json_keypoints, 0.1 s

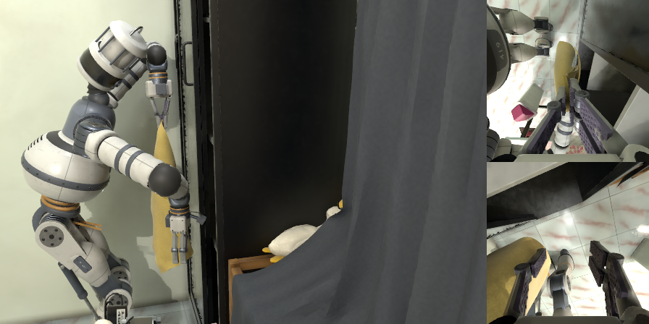R 290 -202 589, 0 -1 -100, -34 -94 1, 70. L 265 -26 994, 0 -18 -98, 100 8 -1, 3. Camera 113 -1760 1406, 23 92 -31, 97 -25 -1
{"right": {"points": [290.5, -201.2, 708.6, 305.9, -159.9, 588.3, 275.0, -244.2, 588.9]}, "left": {"points": [264.9, -5.4, 1112.5, 276.2, -25.5, 994.2, 253.5, -27.4, 994.5]}}

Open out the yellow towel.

{"right": {"points": [290.6, -201.2, 708.8, 306.0, -159.9, 588.5, 275.1, -244.2, 589.1]}, "left": {"points": [265.0, -5.3, 1112.7, 274.8, -25.6, 994.4, 254.9, -27.3, 994.7]}}
